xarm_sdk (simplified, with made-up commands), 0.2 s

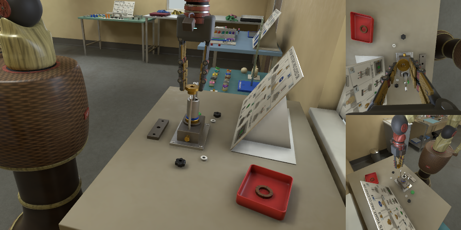R 577 -215 1019, 1 0 -100, -96 28 -1, 37. Base. Camera 495 -913 1263, 4 89 -44, 100 -3 3
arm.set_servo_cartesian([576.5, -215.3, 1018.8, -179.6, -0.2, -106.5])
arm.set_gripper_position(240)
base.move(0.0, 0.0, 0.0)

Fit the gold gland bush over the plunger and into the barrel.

arm.set_servo_cartesian([587.4, -171.5, 1045.2, -180.0, 0.1, -106.4])
arm.set_gripper_position(177)
base.move(0.1, -0.1, 0.0)
